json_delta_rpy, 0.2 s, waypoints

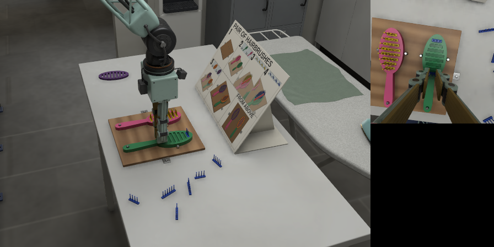R 855 0 930, 0 0 -100, 1 -100 0, 17. Base. Camera 577 -1039 1779, 26 76 -60, 95 -32 1

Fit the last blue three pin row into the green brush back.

{"arm": {"position": {"x": 0.0, "y": 0.0, "z": -1.0}, "rotation": {"roll": 0.0, "pitch": 0.0, "yaw": -0.4}, "grip": 0.19}, "base": {"forward": 0.0, "left": -0.1, "turn_left": 0.0}}
